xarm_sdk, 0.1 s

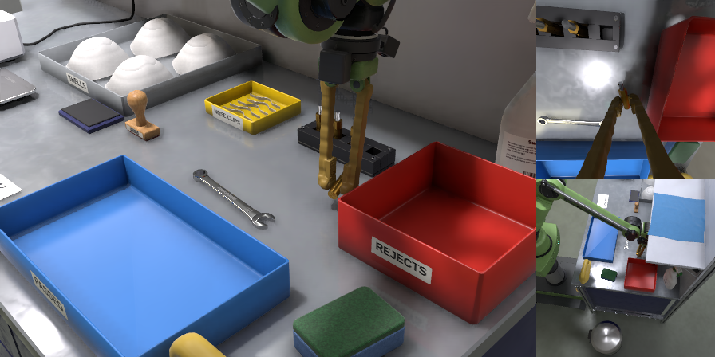R 740 10 45, -16 -5 -99, 26 -97 0, 12. Camera 225 -467 482, 55 65 -52, 74 -67 -6
arm.set_servo_cartesian([740.2, 10.3, 44.7, 179.9, 9.8, 15.0])
arm.set_gripper_position(110)

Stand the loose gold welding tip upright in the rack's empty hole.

arm.set_servo_cartesian([747.5, 12.5, 53.3, 180.0, 1.3, 15.0])
arm.set_gripper_position(83)
